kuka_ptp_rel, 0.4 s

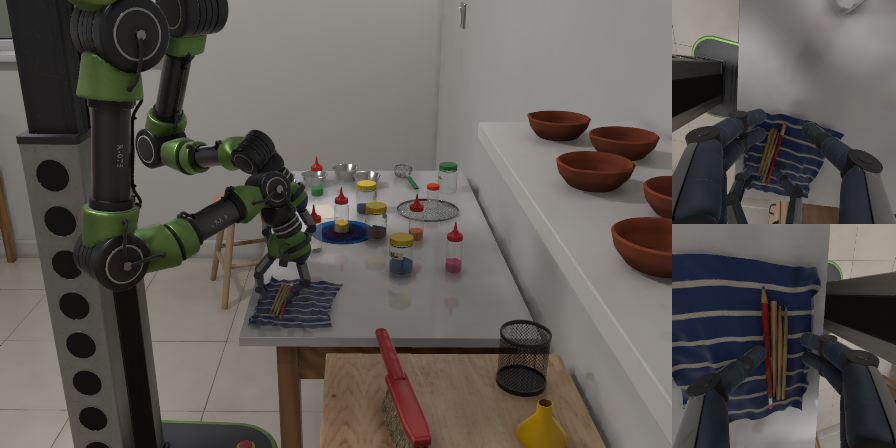R joints -47 -16 118 -17 -84 -138, 280 -17 32, -25 -2 -97, -96 -7 26, 38, tips 0 -28 146, 12 26 147, -12 27 147. L joints -38 -32 136 -28 -75 -134, 288 124 84, 0 0 -100, 99 14 0, 39, tips 0 28 145, 12 -28 146, -12 -28 146. Torso joints 618. Base. Camera 507 -1347 728, -7 93 -37, 100 7 -1

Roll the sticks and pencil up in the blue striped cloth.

R: PTP_REL {A1 -1.58, A2 -1.99, A3 2.49, A4 -3.11, A5 0.77, A6 2.53}
R: GRIP(31.0)
R: SET_thumb({thumb_x 0.0, thumb_y 4.9, thumb_z -1.2})
R: SET_index({index_x 0.0, index_y -4.4, index_z -1.2})
R: SET_middle({middle_x 0.0, middle_y -3.8, middle_z -1.1})
L: PTP_REL {A1 -5.49, A2 0.03, A3 -1.28, A4 -1.45, A5 -0.26, A6 3.02}
L: GRIP(32.4)
L: SET_thumb({thumb_x 0.0, thumb_y -1.9, thumb_z 0.7})
L: SET_index({index_x 0.0, index_y 1.5, index_z 1.5})
L: SET_middle({middle_x 0.0, middle_y 1.4, middle_z 1.5})
